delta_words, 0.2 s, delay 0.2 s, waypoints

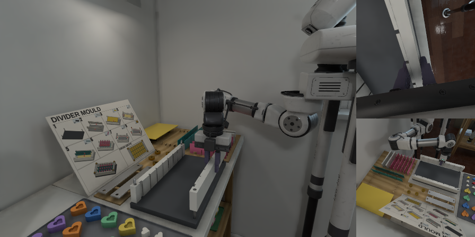R 107 320 597, 0 100 0, 91 1 -42, 20. Base. Camera 397, -1 24 97, 100 3 0

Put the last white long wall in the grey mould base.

R right 1 down 24 tipaway 0 close 20
